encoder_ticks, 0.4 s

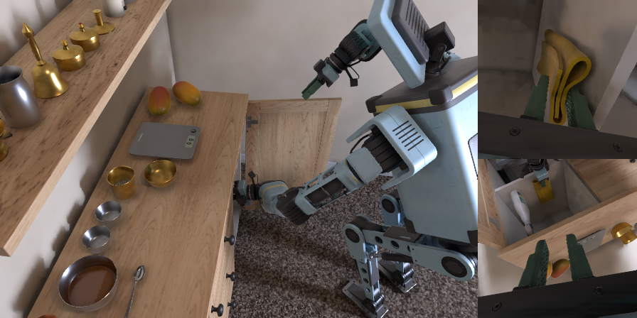R joints 139 -2 -76 98 -102 69 -115, 438 208 948, 28 59 -76, -69 67 27, 24. L joints 64 35 -64 62 145 67 32, 595 468 459, 67 68 -29, -21 -21 -96, 23. Torso joints 230. Camera -258 1027 1687, 56 -43 -71, -61 -79 0
3629,2029,1180,3168,888,2837,736,24,2774,2444,1317,2754,3696,2810,2413,23,230

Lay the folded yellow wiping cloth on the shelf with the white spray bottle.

3629,2029,1180,3167,888,2837,736,24,2767,2446,1318,2768,3703,2814,2406,24,230
